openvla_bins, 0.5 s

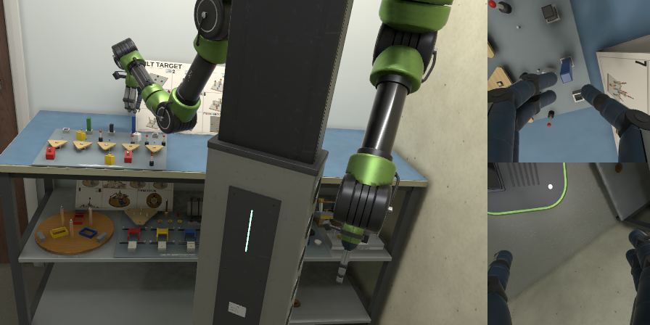R 301 295 1242, -4 81 59, 37 -53 76, 126, tips 0 -75 146, 12 74 147, -12 74 147. L -422 -214 1607, -12 90 42, 24 -38 89, 27, tips 0 22 145, 12 -21 146, -12 -21 146. Base. Camera 1509, 12 -90 -42

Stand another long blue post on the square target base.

128 128 128 128 128 128 255 128 128 128 128 128 128 128 128 128 125 153 140 128 128 128 54 128 128 128 128 128 128 128 128 128 128 128 128
